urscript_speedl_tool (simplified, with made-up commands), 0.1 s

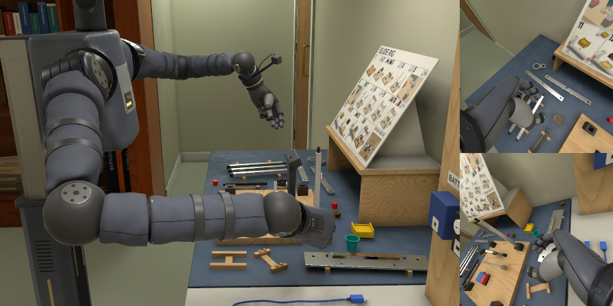R 143 420 842, -17 47 87, 97 24 6, 36, tips 15 22 124, 24 72 125, 6 73 125, -10 40 66, -21 39 60. L 140 353 1403, 21 86 -46, -46 -33 -82, 31, tips 15 -24 124, 23 -69 125, 6 -69 125, -10 -40 66, -21 -39 59. Base. Camera 1362, -1 30 95, 100 2 0

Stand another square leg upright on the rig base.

right: speedl(in_tool([0.000, 0.000, 0.000, 0.00, 0.00, 0.00]), a=5)
right: rq_move(160)
right: set_thumb([0.000, 0.000, 0.000])
right: set_index([0.000, 0.000, 0.000])
right: set_middle([0.000, 0.000, 0.000])
right: set_ring([0.000, 0.000, 0.000])
right: set_little([0.000, 0.000, 0.000])
left: speedl(in_tool([-0.054, -0.059, 0.016, 0.25, -0.28, -0.41]), a=5)
left: rq_move(175)
left: set_thumb([0.000, 0.000, 0.000])
left: set_index([0.000, 0.000, 0.000])
left: set_middle([0.000, 0.000, 0.000])
left: set_ring([0.000, -0.010, 0.008])
left: set_little([0.000, 0.000, 0.000])
set_base([0.000, 0.000, 0.00])
